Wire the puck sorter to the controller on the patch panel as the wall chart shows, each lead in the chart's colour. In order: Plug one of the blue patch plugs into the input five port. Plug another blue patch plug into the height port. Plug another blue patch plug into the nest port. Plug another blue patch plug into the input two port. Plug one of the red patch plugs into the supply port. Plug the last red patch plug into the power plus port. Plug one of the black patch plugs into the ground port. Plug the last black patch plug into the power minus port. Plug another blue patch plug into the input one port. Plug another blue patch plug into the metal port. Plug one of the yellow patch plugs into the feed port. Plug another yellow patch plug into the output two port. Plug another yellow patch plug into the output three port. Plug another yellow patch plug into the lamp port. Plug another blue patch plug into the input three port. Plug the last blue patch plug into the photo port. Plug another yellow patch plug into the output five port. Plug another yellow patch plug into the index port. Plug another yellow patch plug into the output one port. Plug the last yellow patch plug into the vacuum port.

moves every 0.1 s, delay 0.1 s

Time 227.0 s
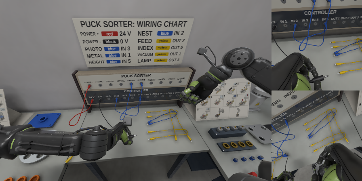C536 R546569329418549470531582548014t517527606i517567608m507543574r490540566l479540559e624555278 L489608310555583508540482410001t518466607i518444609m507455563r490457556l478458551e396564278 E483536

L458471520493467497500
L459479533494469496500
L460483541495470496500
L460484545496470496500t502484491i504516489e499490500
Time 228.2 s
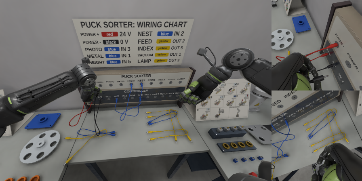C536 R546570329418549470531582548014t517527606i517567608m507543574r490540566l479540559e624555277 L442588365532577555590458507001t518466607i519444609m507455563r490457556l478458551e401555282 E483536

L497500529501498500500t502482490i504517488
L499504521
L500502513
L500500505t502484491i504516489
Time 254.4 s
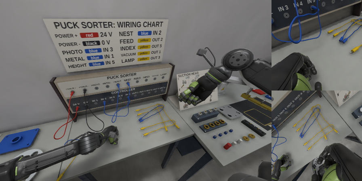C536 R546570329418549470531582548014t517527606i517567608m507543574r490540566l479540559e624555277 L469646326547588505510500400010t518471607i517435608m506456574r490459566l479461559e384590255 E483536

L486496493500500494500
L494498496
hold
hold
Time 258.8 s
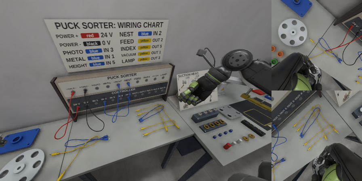C536 R546570330418549470531582548014t517527606i517567608m507543574r490540566l479540559e625555278 L406572285584549521553419477013t518473606i517433608m506456574r490459566l479461559e369555198 E483536

L529517511505512509500
L540525515507516512500
L548532517510519514500
L551535518512521515500e496507540
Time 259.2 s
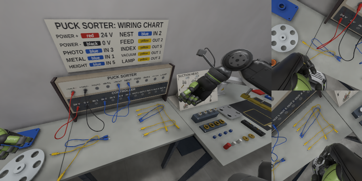C536 R546570330418549470531582548014t517527606i517567608m507543574r490540566l479540559e625555278 L421583291578562508558431457013t518473606i517433608m506456574r490459566l479461559e367557209 E483536

L548536517514523516500e498508541
L542536514517525515500
L534537510520527514500
L527537508523528513500
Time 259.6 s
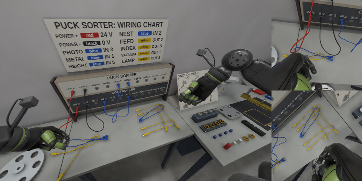C536 R546570330418549470531582548014t517527606i517567608m507543574r490540566l479540559e624555277 L439599297564577498548458423013t518473606i517433608m506456574r490459566l479461559e367562223 E483536

L522538507524528511500
L519540508524527508500
L515546509520522505500
L511552511515516503500
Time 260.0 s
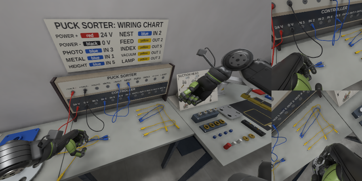C536 R546570330418549470531582548014t517527606i517567608m507543574r490540566l479540559e624555278 L448617301553585502517491402013t518473606i517433608m506456574r490459566l479461559e368572225 E483536

L506555515509509501500e508527510
L502554519504503500500e509526515
L499544524e510521520
L498532528e511518522
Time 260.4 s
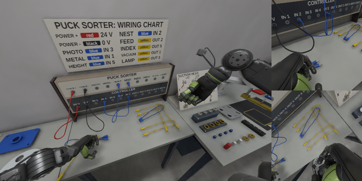C536 R546570330418549470531582548014t517527606i517567608m507543574r490540566l479540559e625555278 L450640311553585504508499400013t518473606i517433608m506456574r490459566l479461559e372582231 E483536

L496519531
L495510528
L496503521501500501500
L497500514
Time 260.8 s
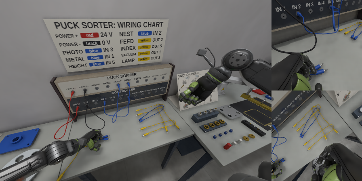C536 R546570329418549470531582548014t517527606i517567608m507543574r490540566l479540559e624555277 L449645321553585504508500400013t518473606i517433608m506456574r490459566l479461559e375585239 E483536

L498500506
hold
L499499499
hold
hold
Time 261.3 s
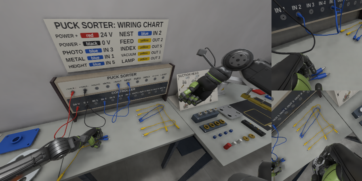C536 R546570330418549470531582548014t517527606i517567608m507543574r490540566l479540559e625555277 L448645323552585504508500400013t518473606i517433608m506456574r490459566l479461559e375585241 E483536

hold
hold
L499499499
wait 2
L505505501507500500500
L510511503513500501500
L510514501511501501500
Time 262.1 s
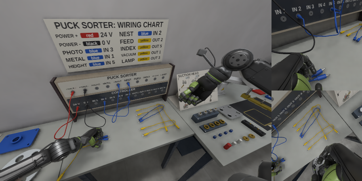C536 R546570329418549470531582548014t517527606i517567608m507543574r490540566l479540559e625555277 L451648324552585513508511401013t518473606i517433608m506456574r490459566l479461559e377591239 E483536

L506513500506500500500
L503511498
L502508496499500499500
L500505493495500500500
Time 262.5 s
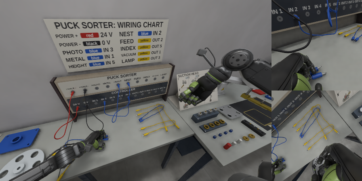C536 R546570330418549470531582548014t517527606i517567608m507543574r490540566l479540559e624555278 L452651324552584516507514401013t518473606i518434607m506456574r490459566l479461559e379596237 E483536

L499505489491500500500i500499501
L498506487490500500500
L498507487490500500500i499498503e496489506
L498508490493500500500e497492504
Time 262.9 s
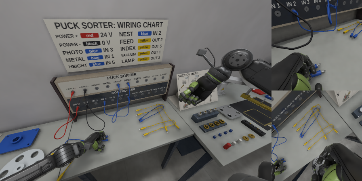C536 R546570330418549470531582548014t517527606i517567608m507543574r490540566l479540559e624555278 L452651321553585507507504400013t518473606i518435605m506456574r490459566l479461559e377591239 E483536

Lt500495500i499502503
hold
hold
L498508495t500497500i500502503
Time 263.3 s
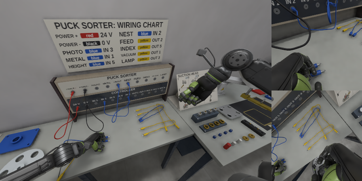C536 R546570330418549470531582548014t517527606i517567608m507543574r490540566l479540559e624555278 L452652320553585505507502400006t518469607i519440605m506457574r490459566l479461559e377591240 E483536

Li500501503
Lt500498500i500502503
Lt500497500i499502503
Lt500496500i499502503
